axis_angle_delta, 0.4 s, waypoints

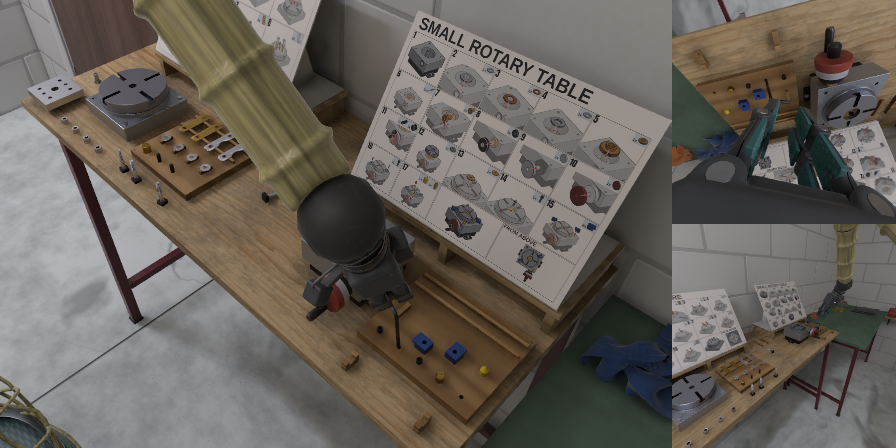R 612 -668 1017, 44 2 -90, 49 83 26, 24. Base. Camera 181 -946 1650, 53 45 -71, 65 -76 0

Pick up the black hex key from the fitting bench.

position: 0.5 0.1 -0.4; rotation: -0.40 0.29 0.87 25.9
